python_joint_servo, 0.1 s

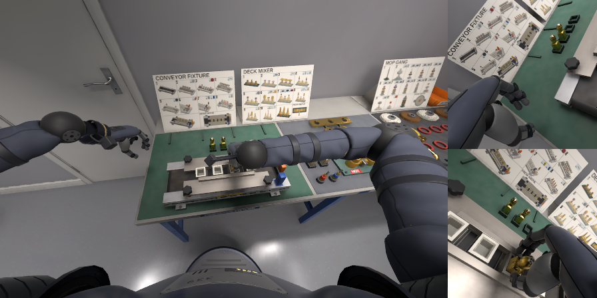R joints 81 31 -97 125 39 -85 90, 451 -39 121, 1 -1 -100, 99 15 1, 32, tips 15 23 124, 23 70 125, 6 70 125, -10 42 59, -22 40 54. L joints 93 82 -98 121 77 -49 19, 476 310 174, 0 -1 -100, -91 42 0, 30, tips 15 -24 124, 24 -69 126, 6 -69 126, -10 -40 66, -21 -39 59. Torso joints 698. Base. Head 0 50. Camera 127 0 602, 64 0 -77, 0 -100 0
right.servo_j([1.408, 0.538, -1.689, 2.189, 0.686, -1.483, 1.571])
right.gripper.move(0.032)
right.move_thumb(0.015, 0.023, 0.124)
right.move_index(0.023, 0.070, 0.125)
right.move_middle(0.006, 0.070, 0.125)
right.move_ring(-0.010, 0.042, 0.059)
right.move_little(-0.022, 0.040, 0.054)
left.servo_j([1.618, 1.432, -1.711, 2.115, 1.336, -0.860, 0.331])
left.gripper.move(0.030)
left.move_thumb(0.015, -0.024, 0.124)
left.move_index(0.024, -0.069, 0.126)
left.move_middle(0.006, -0.069, 0.126)
left.move_ring(-0.010, -0.040, 0.066)
left.move_little(-0.021, -0.039, 0.059)
torso.move(0.698)
base.move(0.000, 0.000, 0.000)
head.move(0.000, 0.874)

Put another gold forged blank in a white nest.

right.servo_j([1.464, 0.540, -1.648, 2.202, 0.766, -1.507, 1.554])
right.gripper.move(0.035)
right.move_thumb(0.015, 0.021, 0.124)
right.move_index(0.023, 0.072, 0.125)
right.move_middle(0.006, 0.072, 0.125)
right.move_ring(-0.010, 0.040, 0.064)
right.move_little(-0.022, 0.040, 0.056)
left.servo_j([1.617, 1.432, -1.713, 2.115, 1.334, -0.858, 0.331])
left.move_little(-0.022, -0.039, 0.059)
torso.move(0.699)
